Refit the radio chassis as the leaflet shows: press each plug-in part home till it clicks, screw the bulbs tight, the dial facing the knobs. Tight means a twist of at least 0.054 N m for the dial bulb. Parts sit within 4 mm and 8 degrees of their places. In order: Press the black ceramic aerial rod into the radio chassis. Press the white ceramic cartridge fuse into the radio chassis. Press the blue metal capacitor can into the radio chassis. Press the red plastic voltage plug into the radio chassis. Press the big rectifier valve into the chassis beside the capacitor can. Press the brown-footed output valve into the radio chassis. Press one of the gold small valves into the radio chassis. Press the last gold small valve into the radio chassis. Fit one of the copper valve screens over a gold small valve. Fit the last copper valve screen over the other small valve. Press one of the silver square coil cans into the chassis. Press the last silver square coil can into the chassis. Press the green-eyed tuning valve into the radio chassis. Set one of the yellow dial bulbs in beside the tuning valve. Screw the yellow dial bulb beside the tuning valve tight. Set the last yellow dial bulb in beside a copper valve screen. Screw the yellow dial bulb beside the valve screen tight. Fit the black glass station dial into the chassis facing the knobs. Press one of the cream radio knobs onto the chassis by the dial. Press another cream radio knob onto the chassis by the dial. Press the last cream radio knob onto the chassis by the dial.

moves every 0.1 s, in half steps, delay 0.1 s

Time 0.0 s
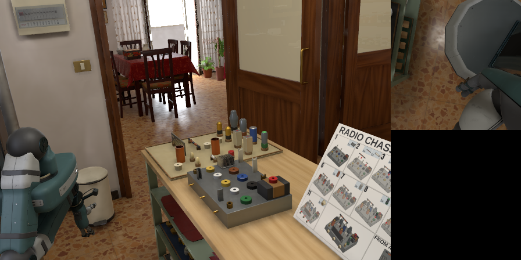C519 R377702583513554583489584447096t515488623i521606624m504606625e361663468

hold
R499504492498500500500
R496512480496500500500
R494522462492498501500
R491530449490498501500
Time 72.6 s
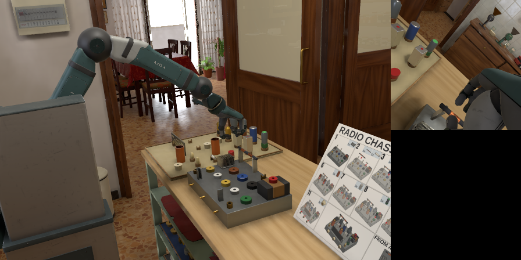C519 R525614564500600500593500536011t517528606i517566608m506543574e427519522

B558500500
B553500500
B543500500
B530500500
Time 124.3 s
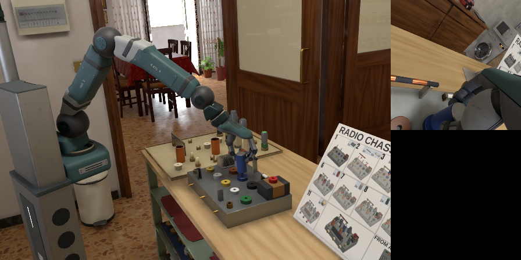C519 R531619526500600500596500471024t515527624i521565625m504566625e430521552

R500504500
R500504500
R500504500
R500504500
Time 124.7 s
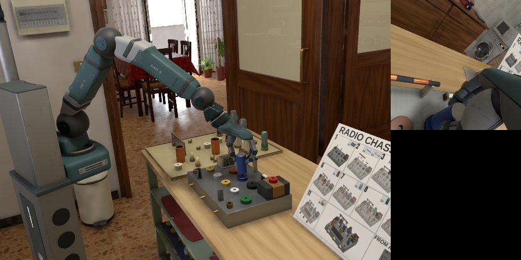C519 R531620526500600501596500471024t515527624i521565625m504566625e431521552

R500506500
R500506500
R499506502
R499504502
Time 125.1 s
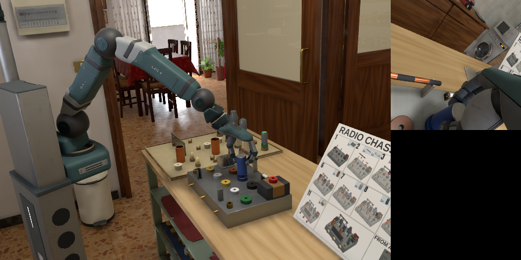C519 R531622526500600501596500471024t515527624i521565625m504566625e431521552

hold
R500504500
hold
R498504499
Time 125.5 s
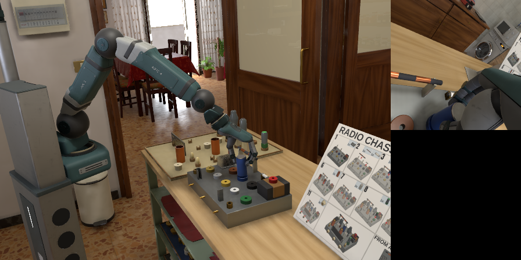C519 R531623526500600501596500471024t515527624i521565625m504566625e432522552

R500504500
R500504500
R502504501
R500504500
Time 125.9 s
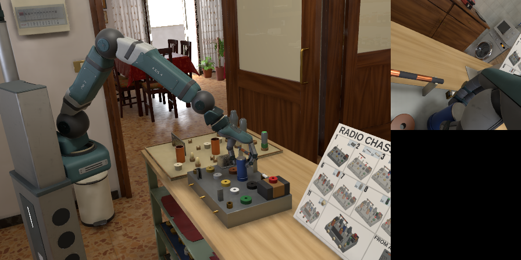C519 R531623526500600501596500471024t515527624i521565625m504566625e432522552

R500506500
R500506500
R500498500
hold
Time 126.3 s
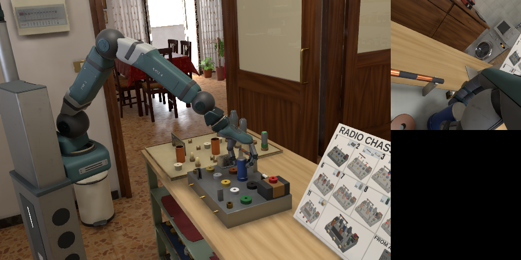C519 R531624526500600501596500471024t515527624i521565625m504567625e432522552

hold
hold
hold
hold
R499498502
R499496502
R497494500
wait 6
R497498500
Rt502521494m500490496
hold
